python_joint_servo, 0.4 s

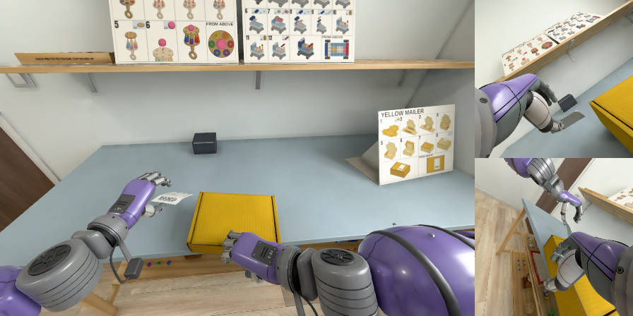R joints 100 54 -103 146 11 -47 57, 347 -3 62, 21 23 -95, 49 81 31, 40, tips 15 19 124, 21 74 126, 4 74 125, -12 87 121. L joints 33 69 -29 141 -23 -48 82, 490 202 142, 70 -11 -71, -70 11 -71, 42, tips 14 -18 125, 21 -75 125, 4 -75 125, -12 -76 122. Torso joints 362. Base. Head 0 36. Camera 193 0 477, 81 0 -58, 0 -100 0
right.servo_j([1.738, 0.937, -1.802, 2.540, 0.195, -0.813, 0.995])
right.gripper.move(0.040)
right.move_thumb(0.015, 0.019, 0.124)
right.move_index(0.021, 0.074, 0.126)
right.move_middle(0.004, 0.074, 0.125)
right.move_ring(-0.012, 0.087, 0.121)
left.servo_j([0.568, 1.205, -0.508, 2.467, -0.404, -0.844, 1.436])
left.gripper.move(0.042)
left.move_thumb(0.014, -0.018, 0.125)
left.move_index(0.021, -0.075, 0.125)
left.move_middle(0.004, -0.075, 0.125)
left.move_ring(-0.012, -0.076, 0.122)
torso.move(0.362)
base.move(0.000, 0.000, 0.000)
head.move(0.000, 0.621)

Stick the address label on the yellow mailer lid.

right.servo_j([1.747, 0.937, -1.810, 2.524, 0.224, -0.810, 0.991])
right.gripper.move(0.000)
right.move_thumb(0.018, 0.054, 0.113)
right.move_index(0.020, 0.053, 0.120)
right.move_middle(0.004, 0.063, 0.122)
right.move_ring(-0.013, 0.071, 0.122)
left.servo_j([0.573, 1.201, -0.511, 2.465, -0.399, -0.845, 1.430])
left.move_thumb(0.015, -0.018, 0.125)
